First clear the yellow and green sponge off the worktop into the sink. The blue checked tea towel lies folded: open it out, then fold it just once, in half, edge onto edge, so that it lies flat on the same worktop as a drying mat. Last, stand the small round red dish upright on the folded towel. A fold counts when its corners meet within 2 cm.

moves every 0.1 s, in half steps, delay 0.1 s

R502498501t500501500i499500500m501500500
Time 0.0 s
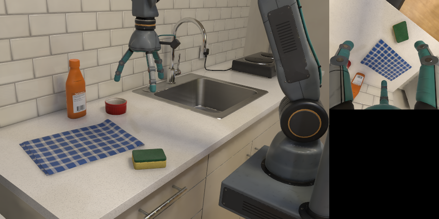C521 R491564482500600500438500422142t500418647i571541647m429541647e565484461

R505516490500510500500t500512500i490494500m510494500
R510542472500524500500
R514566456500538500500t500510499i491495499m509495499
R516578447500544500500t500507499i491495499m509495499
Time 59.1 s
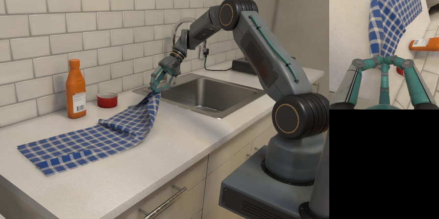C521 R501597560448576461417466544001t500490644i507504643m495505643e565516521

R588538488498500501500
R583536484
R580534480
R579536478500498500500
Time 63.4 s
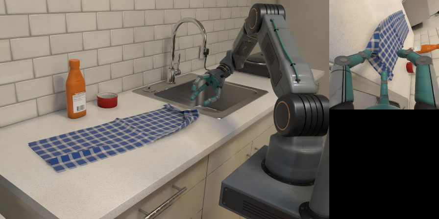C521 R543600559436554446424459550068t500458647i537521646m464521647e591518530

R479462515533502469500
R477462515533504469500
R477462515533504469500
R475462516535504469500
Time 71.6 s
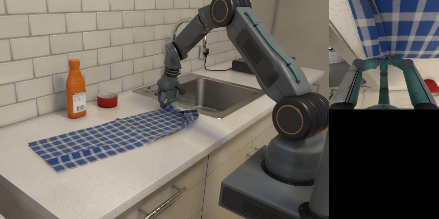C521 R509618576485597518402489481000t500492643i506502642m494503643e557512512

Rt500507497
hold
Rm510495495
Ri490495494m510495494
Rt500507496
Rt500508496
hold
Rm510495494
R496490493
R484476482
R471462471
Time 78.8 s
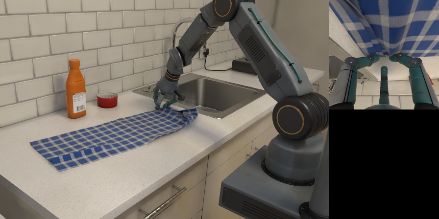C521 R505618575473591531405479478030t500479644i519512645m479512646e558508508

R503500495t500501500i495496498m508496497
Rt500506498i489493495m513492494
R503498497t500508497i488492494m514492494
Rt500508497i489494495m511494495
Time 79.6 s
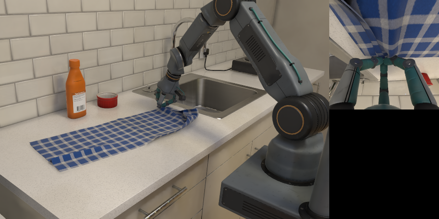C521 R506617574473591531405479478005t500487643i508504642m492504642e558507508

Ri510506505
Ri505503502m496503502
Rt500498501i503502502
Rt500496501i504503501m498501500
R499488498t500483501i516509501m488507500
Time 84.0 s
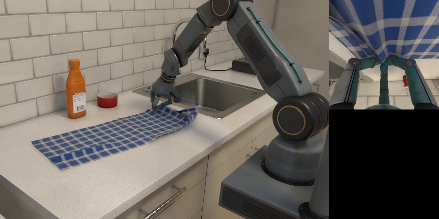C521 R501618569473591531405479478002t500487642i506504640m493504640e555507505

Rt500499502i503501503m497502503
Rt500498502i504502503m496502503
Rt500498502i504502503m496502503
Rm497502502
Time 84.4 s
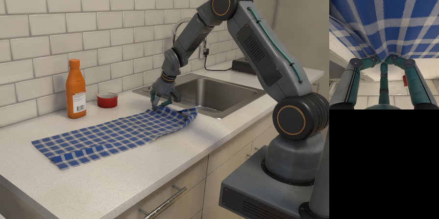C521 R501618569473591531405479478008t500486645i510505644m490506644e555507505

Rt500499501i502501502
Ri502501501m498501501
Rt500499501
R501496498t500498501i502501501m498501501
R505494494t500497501i504502501m497502501
R506494492t500497500i505503501m496503501
R508494491t500499500i502501501m498501501
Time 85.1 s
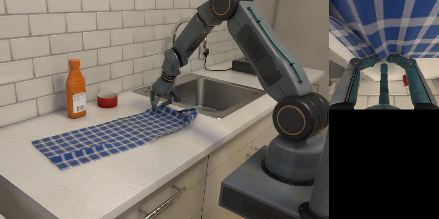C521 R501617569473591531405479478015t500483646i513507646m487508646e556507505

R506498492
Rt500503500i497499500m502498500
R503500497t500504498i494497497m506497497
R503500497t500509496i488493494m512493494
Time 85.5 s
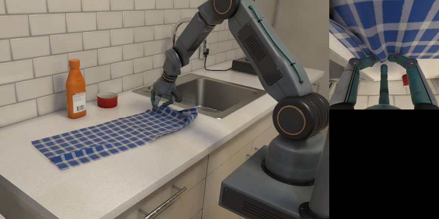C521 R502617568473591531405479478017t500483646i514508646m485508646e556506504

R505500496t500512494i485491491m515491491
Rt500510496
R503500497m509495495
R503500497
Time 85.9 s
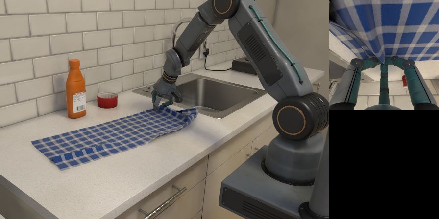C521 R502617567473591531405479478003t500488644i507505643m493504643e556506504

hold
R503500497
Rt500508496
R501496496
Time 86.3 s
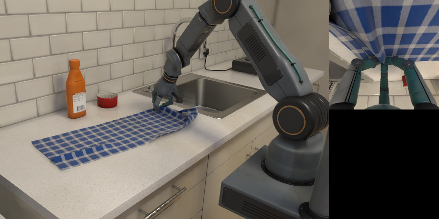C521 R503617567473591531405479478002t500489644i507506643m493504643e556506504

R493478485
R485460471
R477444459i491493495m509494495
R477442457
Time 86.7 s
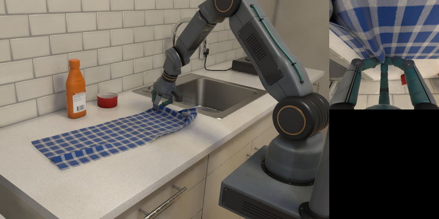C521 R501614564473591531405479478002t500489644i506505643m493504643e557502500

R485456469
Rt500509496m509494494
hold
hold
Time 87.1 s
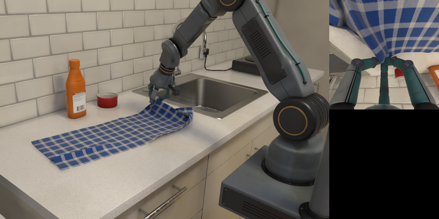C521 R499607559473591531405479478001t500489644i505505643m494504643e558499496

Ri492493494
Rm510494494
hold
hold
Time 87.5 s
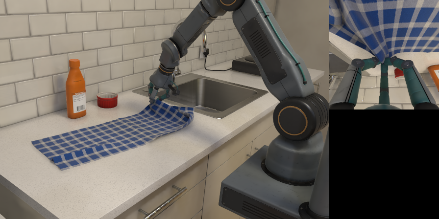C521 R498607559473591531405479478001t500489645i505505643m494504643e558499496

hold
Rt500510495
hold
hold
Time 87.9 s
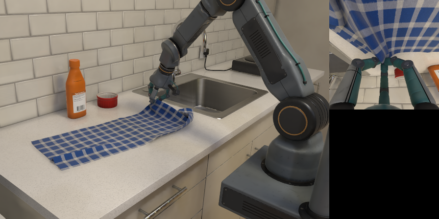C521 R498607559473591531405479478001t500489645i505505643m494504643e558499496

hold
R514478490492500494500
R526458482483500486500
R536440475476500482500
R539438471473500481500
R541436471473500481500
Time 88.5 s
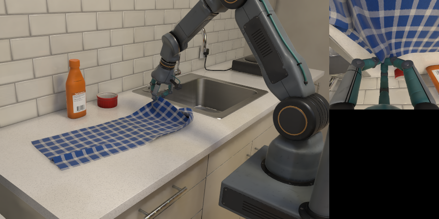C521 R502602556478595524404483480001t500489645i505505643m494504643e560497495

R540440473476500482500
R528458481481500487500
R516478489
R505492496
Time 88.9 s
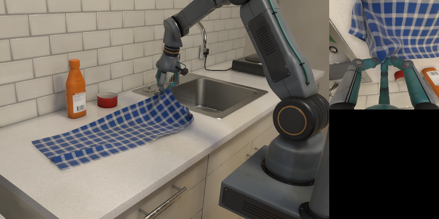C521 R508592551488599510402490481001t500489645i505505643m494504643e563495493

hold
hold
hold
hold
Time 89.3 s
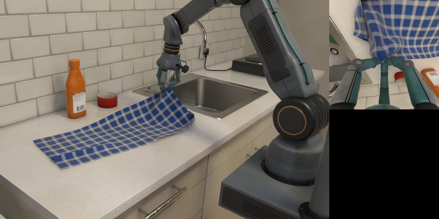C521 R509592551489599509402491482001t500489645i505505643m494504643e563495493

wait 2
R528484475493500498500
R555468448487498498500
R578454426483498499500
R585454420479498498500
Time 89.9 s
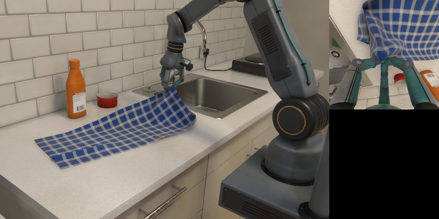C521 R516588544490599503402490481001t500489645i505505643m494504643e569490489

R587464420479500498500
R588480417476500497500
R588502417478500496500
R586522418478498496500
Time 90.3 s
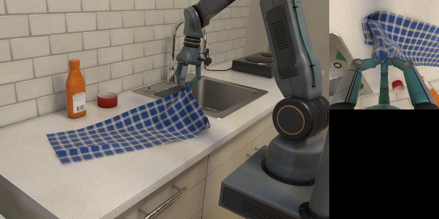C521 R530584530491599491402489483001t500489645i505505643m494504643e578484481

R581544423480498497500
R577558429480498497500
R576568431482500497500
R574570432482500497500
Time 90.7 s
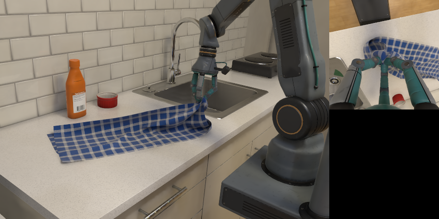C521 R542591518491598481402488483001t500489645i505505643m494504643e582482478

R572570433483500499500
R568568436480498497500
R564562441477498499500
R559558447474498497500
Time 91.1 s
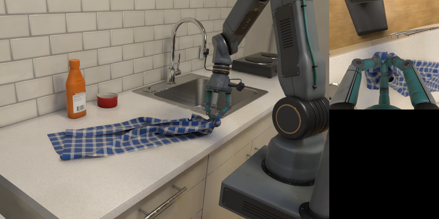C521 R554603506492595471402487484001t500489645i505505643m494504643e584483480

R555554452472498498500
R551548453472498496500
R536532468
R518516482
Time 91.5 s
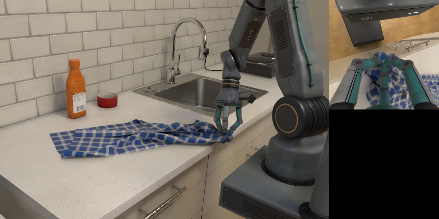C521 R564613497494589455402486485001t500489645i505505643m494504643e583487492

R505504494498500499500
hold
hold
hold
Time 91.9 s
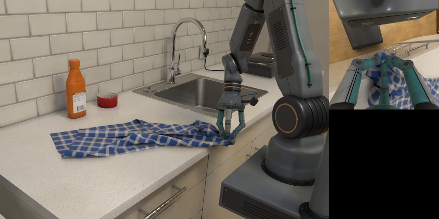C521 R565614496494588454402486485001t500489645i505505643m494504643e583488493

hold
R500500500
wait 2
R500500500t500506497i495495496m507495496
Rt500493500i509502501m493503501
Rt500477502i524511504m477512503
Rt500474502i529515504m472516503
Rt500479501
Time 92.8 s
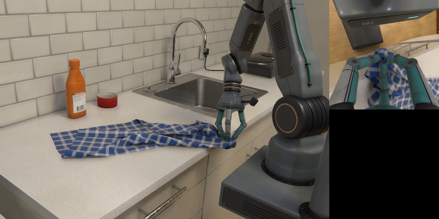C521 R564614496494588454402486485028t500475646i518510646m482510645e583488493

hold
hold
hold
hold
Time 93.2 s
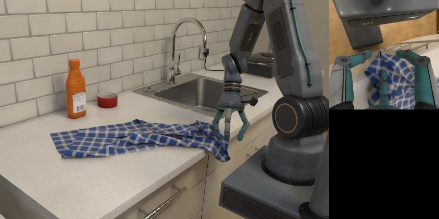C521 R564614496494588454402486485063t500460646i535520647m466520646e583488493

hold
hold
hold
hold
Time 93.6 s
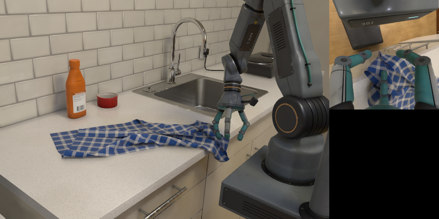C521 R564614496494588454402486485064t500460646i535520647m465520646e583488493

hold
R503484503
R506458507
R508432512
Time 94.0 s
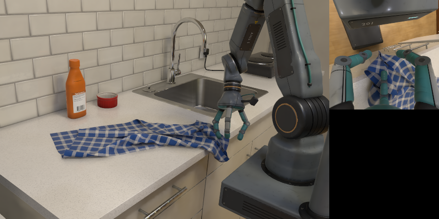C521 R565613496494588454402486485064t500460646i535520647m465520646e583488493

R507418515
R489416518
R460418520
R427426522
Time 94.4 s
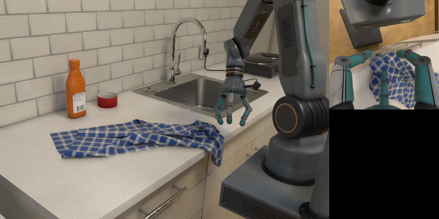C521 R564599499494589454402486485064t500460646i535520647m465520646e588483483

R402434523
R385444522
R377452520
R374462517
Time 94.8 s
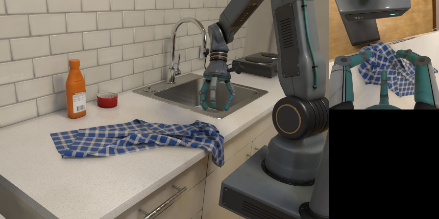C521 R548588503495589454402487485064t500460646i535520647m465520646e584482480

R370474514501498502500
R369486508503494503500
R367498502506490505500
R367510496508488506500
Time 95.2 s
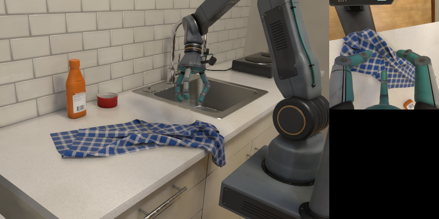C521 R526584506496589455402487483064t500460646i535520647m465520646e574486483

R369520493510486505500
R370528491510486505500
R370530491510486505500
R369532489510488505500
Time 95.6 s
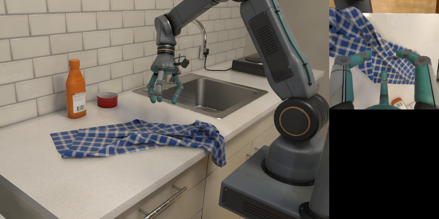C521 R504587505498591459405486474064t500460646i535520647m465520646e561492486

R369532489510488505500
R371532488510486505500
R371532488510486505500
R371532488510486505500
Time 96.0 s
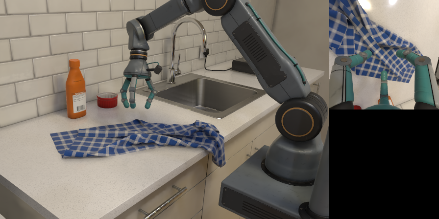C521 R479593503500594465408486464064t500460646i535520647m465520646e542506487

R372532490510486505500
R374536490510486505500
R377540487510486505500
R398552480508488506500
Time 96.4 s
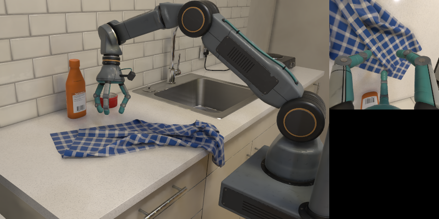C521 R457599502501596470411487456064t500460646i535520647m465520646e526523487

R435566471
R469564474
R491542484
hold
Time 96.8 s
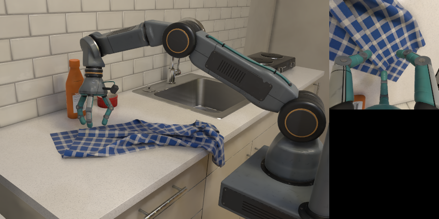C521 R448609498500596472413487453064t500460646i535520647m465520646e520532485

hold
hold
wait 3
R504496501
hold
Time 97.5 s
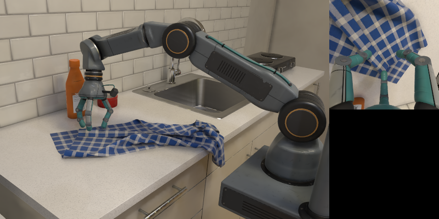C521 R448610498500596472413486453064t500460646i535520647m465520646e520533485

hold
hold
R504518499
R504536499
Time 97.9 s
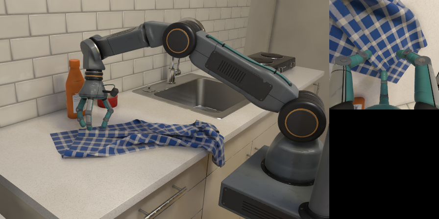C521 R448610498500596472413486453064t500460646i535520647m465520646e520532485

R503546497
R502538499
R502522499500502500500
hold
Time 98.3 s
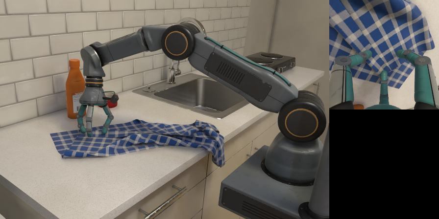C521 R448617497500596472413486453064t500460646i535520647m466520646e519535486

hold
Rt500499501m499500501
hold
Rt500498501m498500501
Rt500501500i496498499m501498500
R502506501t500507499i490494498m508494499
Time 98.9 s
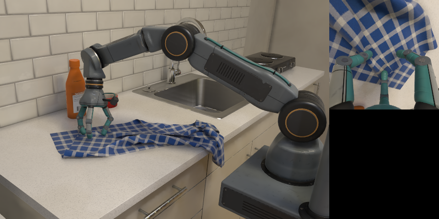C521 R448617498499596473413486453062t500462646i534520647m467520646e519535486

Rt500512497i484491495m514491496
R503506503t500514496i483490494m516490495
Rt500512497i487492496m513491496
R503502503t500506499i494497499m506496499
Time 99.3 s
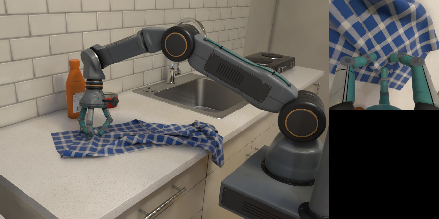C521 R448618498500596473413486453026t500476643i517509641m483510642e518535486

Rt500502502i500500502m501499502
R501498504i503502503m498502503
R501498504t500499502
R501500504t500497502i504502502m496502502
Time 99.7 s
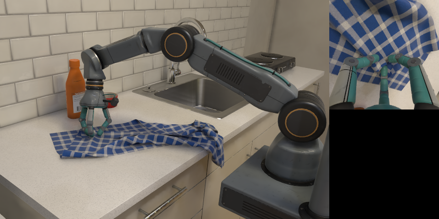C521 R449618498500596472413486453024t500479644i517510643m483510644e518535486

R501500504t500496502i505503502m495502502
R502500506t500495502i505503502m494503502
Rt500497501i501501501m499500501
R504500505t500502500i493496498m505497499
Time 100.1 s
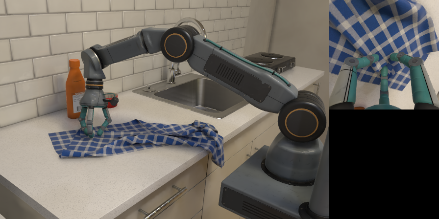C521 R448618499500596472413486453030t500478645i522512646m481512645e518536486

R504498505t500507498i487492495m511493496
Rt500509497i485491493m513492494
R501496504t500509497i489494495m511493495
hold
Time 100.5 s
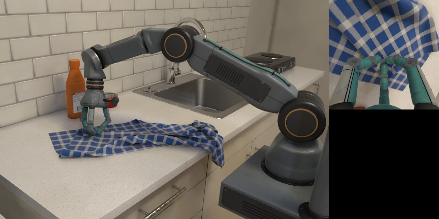C521 R449618499500596472413486453007t500485642i509505641m492505641e519536487

Rt500502501i499499501m501499501
R502496501t500500501i502501502m498501502
Rt500498502i504502503m497502503
Ri504502503m496502503
Rt500497502i504502503m496502503
Rt500493502i508505503m491505503
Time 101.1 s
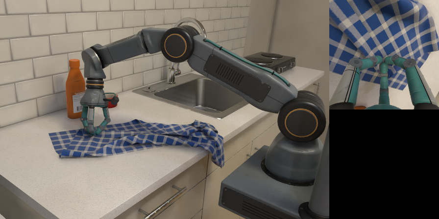C521 R449618500500596472413486453009t500486644i510506644m490506644e519536487

Rt500494502
hold
Rt500498501m497502501
Rt500498501i501501501m497501501
